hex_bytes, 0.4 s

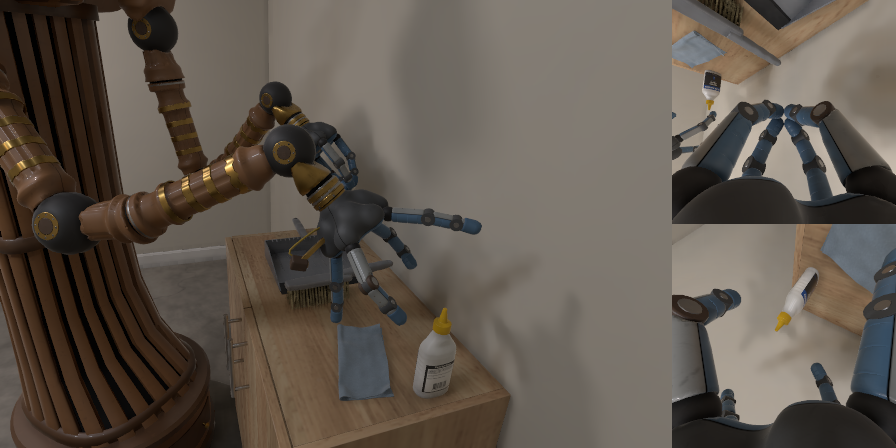R 129 342 571, 69 70 -19, 26 0 96, 150, tips 0 -88 179, 143 0 161, 0 82 179, -145 0 157. L 44 303 977, 68 67 -30, -15 53 84, 9, tips 0 14 179, 14 0 179, 0 -14 179, -14 0 179. Camera 552, 2 39 92, 100 -5 0

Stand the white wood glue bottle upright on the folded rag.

8007F592B80080080061180087D80080080080080074E7FF800800800800800800800800800F4E800800800800800800800800800800800800
